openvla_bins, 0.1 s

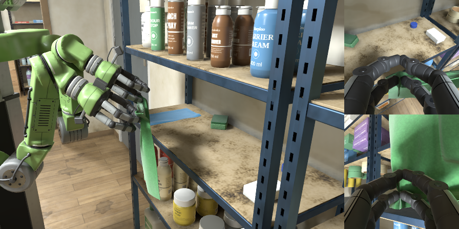R -102 20 723, 84 53 8, 12 -34 93, 0, tips 18 -3 147, 18 6 149, -18 4 147, -18 -10 147. L -94 -64 861, 85 51 14, -4 34 -94, 0, tips 18 2 147, 18 -7 148, -18 -10 148, -18 5 148. Camera 452, 0 -94 -34

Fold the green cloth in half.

128 128 128 128 128 128 0 128 128 128 128 128 128 128 128 128 128 128 128 128 128 128 128 128 128 1 128 128 128 128 128 128 128 128 128 128 128 128
